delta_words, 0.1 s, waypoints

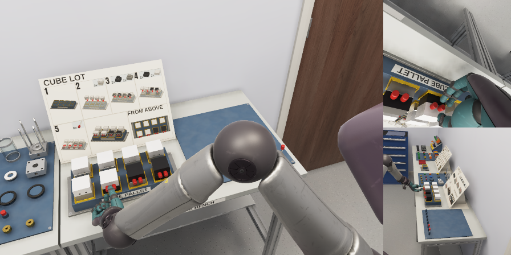R -251 719 545, -34 2 94, -25 96 -11, 18, tips 15 30 124, 24 63 125, 6 63 125, -10 40 66, -21 39 60. Base. Camera 1602, -1 65 76, 100 2 0

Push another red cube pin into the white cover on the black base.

R right 7 up 9 away 7 tipaway 1 cw 1 open 1t500500500i500500500m500502500r500500499l500500500 B500500500
